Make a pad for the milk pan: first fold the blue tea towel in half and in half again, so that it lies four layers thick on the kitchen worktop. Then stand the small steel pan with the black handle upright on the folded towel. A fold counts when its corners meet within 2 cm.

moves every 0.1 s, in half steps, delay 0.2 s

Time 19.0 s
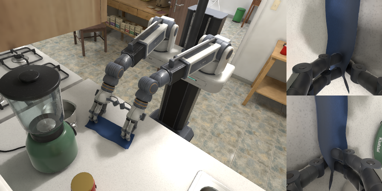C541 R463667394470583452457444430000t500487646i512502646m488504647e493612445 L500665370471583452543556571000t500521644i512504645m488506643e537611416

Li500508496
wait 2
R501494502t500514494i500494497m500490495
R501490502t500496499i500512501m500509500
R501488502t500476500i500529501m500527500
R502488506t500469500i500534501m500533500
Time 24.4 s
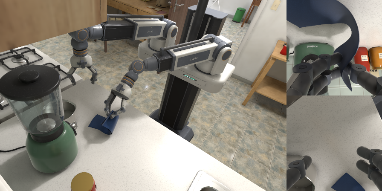C541 R444641431500600500592500539069t500457646i512542646m488542647e461582448 L478649388458554427581487443000t500520644i512504645m488507643e527612443

L472516523477530455500
L475518521484530455500
L478520521488532454500
L483520517494532452500
L486522515499534451500
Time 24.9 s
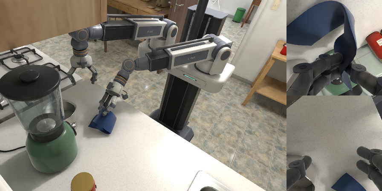C541 R444641431500600500592500539069t500457646i512542646m488542647e461582448 L471653394461556427553448433000t500520644i512505645m488507643e518615447

L488522514502536452500
L493524510503536453500
L495524506504538455500
L498522504506536458500
L500518503507534465500
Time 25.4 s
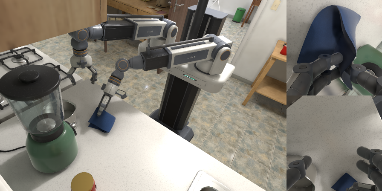C541 R444641431500600500592500539069t500457646i512542646m488542647e461582448 L467660398467570436505434425000t500520643i512505645m488507643e511613445

L500514503506528471500
L501512502503522478500
L503508500504514485500
hold
hold
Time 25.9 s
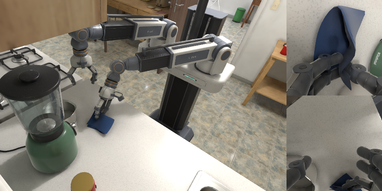C541 R444641431500600500592500539069t500457646i512542646m488542647e461582448 L467666398474581448466442426000t500520643i512505645m488507643e506612440

L501496502
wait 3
L501494502i500507496m500505498
L501490502t500494499i500498499m500496501
L502488503t500501501i500482502m500480504
L505488506t500506502i500474502m500471504
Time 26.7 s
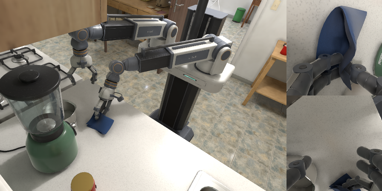C541 R444641431500600500592500539069t500457646i512542646m488542647e461582448 L467666398475583450463444426000t500520643i512505645m488507643e506612439

L509488513503502498500t500509502i500476502m500475502
L514488522508502497500t500506501i500483500m500483500
L519488533514500492500i500491500m500492500
L522486541518500491500i500496500
L523478545520500490500
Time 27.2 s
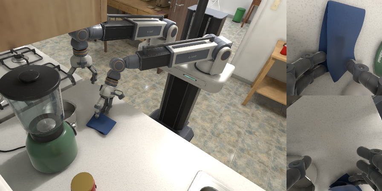C541 R444641431500600500592500539069t500457646i512542646m488542647e461582448 L468664401475584452461446425031t500526645i512478646m488478646e507609440

L522468541520500490500m500499500
L520450520522500489500
L520440493523500488500
L518448460527500485500
L515466439529500486500
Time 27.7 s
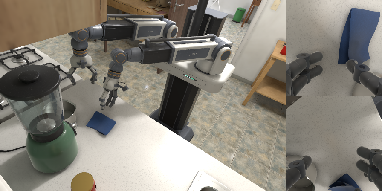C541 R444641431500600500592500539069t500457646i512542646m488542647e461582448 L474657410483593467458463418035t500527645i512475646m488474647e508600440

L512486422531500485500
L513502416529502486500
L509524424525500487500
L509544441518500491500
L505554466511500495500
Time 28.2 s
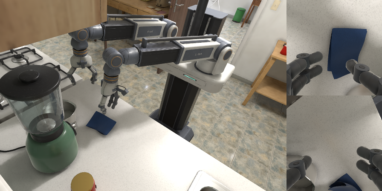C541 R444641431500600500592500539069t500457646i512542646m488542647e461582448 L477651395495599491454490412035t500527645i512475646m488474647e502591414

L505550486
L501540502
L502528503
L501520502
L501512502
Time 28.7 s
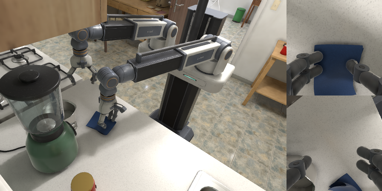C541 R444641431500600500592500539069t500457646i512542646m488542647e461582448 L478663387500600500454500411035t500527645i512475646m488474647e499601402

L501504502
hold
hold
hold
hold
R502496489499504506500t500508500i500492500m500492500 L501472502i500499500
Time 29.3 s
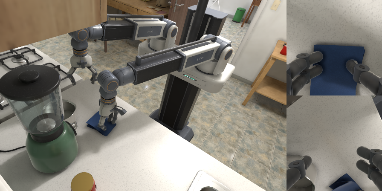C541 R444641431500600500592500539069t500457646i512542646m488542647e461582448 L478666387500600500454500411035t500527645i512475646m488474647e499603402

R501496477499510508500t500502500i500498500m500499500 L506440501
R501496464498514514500t500507499i500494499m500494499 L522410499
R501496457497516517500t500505500i500495500m500495500 L544400495500498500500
R502494452497518517500 L572412489500492500500
R502494452497518517500t500504500i500495500m500495500 L597436483500484500500
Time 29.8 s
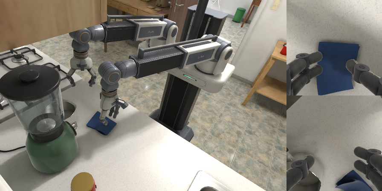C541 R443641425493600499594507532058t500462645i512537646m488537646e463582445 L481654387499600500454500411036t500527645i512474646m488474647e501595402

R502496452497518517500t500505499 L613458481500480500500
R502496452496518518500t500512498i500492499m500491499 L617466481500482500500
R500496453496518518500t500503500i500498500m500498500 L619472482500484497500
R500496453497518517500t500497501i500501501m500501500 L619472482500484497500
R502496452496518515500 L617472481500484497500
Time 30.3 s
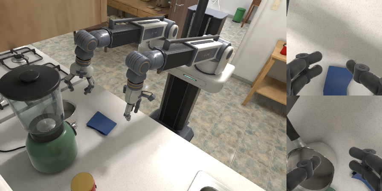C541 R443640413479598500596521516039t500473644i512529646m488529646e470583434 L506640382499600500467499406036t500527645i512474646m488474647e522583400

R500494453496518515500m500502500 L617472481500484500500
R500494453496518518500 L617472481500484500500
R500496453496518518500 L616472482499484498500
R501496457497516517500 L604476483500484497500
R501496464499514513500 L589480486500486497500
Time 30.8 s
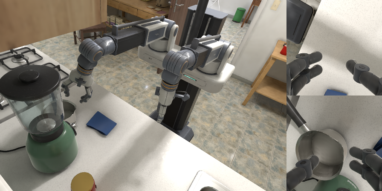C541 R442640400465594502594535500046t500468646i512531647m488531646e475584422 L536634377499600500480500402036t500527645i512474646m488474647e548578398

R500496473499512508500 L567482490500490500500
R500498483498508507500 L548486494499494498500
R500498493 L526492498
hold
R501496502 L501498502500500500500
